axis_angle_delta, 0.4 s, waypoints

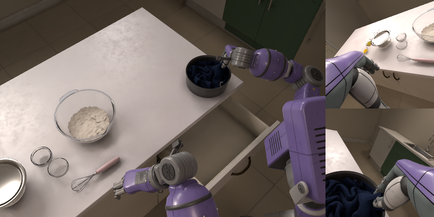R 289 -640 1045, 16 -15 -98, -10 -99 14, 1, tips 13 35 125, 20 51 126, 4 52 126, -10 43 55. L 592 -4 1177, 0 0 -100, -100 0 0, 96, tips 15 12 123, 21 -106 124, 4 -106 125, -13 -107 122. Camera 510 310 2047, 3 -57 -82, -100 -5 0

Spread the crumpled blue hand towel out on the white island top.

right position: 1.0 1.3 9.1; rotation: -0.76 -0.03 0.65 10.0; gripper: 0.0; thumb: 0.5 3.0 -1.3; index: 0.0 -1.5 -0.6; middle: 0.1 -1.3 -0.7; ring: 0.0 0.0 0.0
left position: 0.0 0.0 0.0
